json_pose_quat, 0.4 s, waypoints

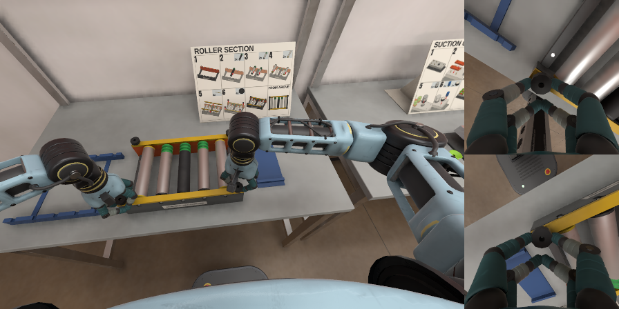R 388 -61 99, 0 0 -100, 43 90 0, 23, tips 19 -19 130, 19 20 131, -19 5 126, -19 -5 126. L 355 280 98, 0 0 -100, 58 -81 0, 23, tips 19 19 130, 19 -20 131, -19 -6 127, -19 5 127. Base. Camera 127 -7 613, 58 -7 -81, -11 -99 0
{"right": {"position": [0.388, -0.061, 0.099], "rotation": [0.001, 0.221, 0.975, 0.002], "gripper": 0.023, "thumb": [0.019, -0.019, 0.130], "index": [0.019, 0.020, 0.131], "middle": [-0.019, 0.005, 0.126], "ring": [-0.019, -0.005, 0.126]}, "left": {"position": [0.355, 0.280, 0.098], "rotation": [0.000, -0.952, -0.305, 0.000], "gripper": 0.023, "thumb": [0.019, 0.019, 0.130], "index": [0.019, -0.020, 0.131], "middle": [-0.019, -0.006, 0.127], "ring": [-0.019, 0.005, 0.127]}, "base": [0.000, 0.000, 0.000]}

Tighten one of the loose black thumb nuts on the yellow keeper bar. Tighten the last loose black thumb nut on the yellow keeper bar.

{"right": {"position": [0.371, -0.073, 0.099], "rotation": [-0.002, 0.714, 0.700, -0.001], "gripper": 0.008, "thumb": [0.019, 0.005, 0.119], "index": [0.019, -0.015, 0.111], "middle": [-0.019, -0.013, 0.114], "ring": [-0.019, 0.013, 0.114]}, "left": {"position": [0.353, 0.300, 0.098], "rotation": [0.000, -0.974, 0.228, 0.001], "gripper": 0.008, "thumb": [0.018, -0.002, 0.121], "index": [0.019, 0.012, 0.114], "middle": [-0.019, 0.016, 0.113], "ring": [-0.019, -0.016, 0.114]}}
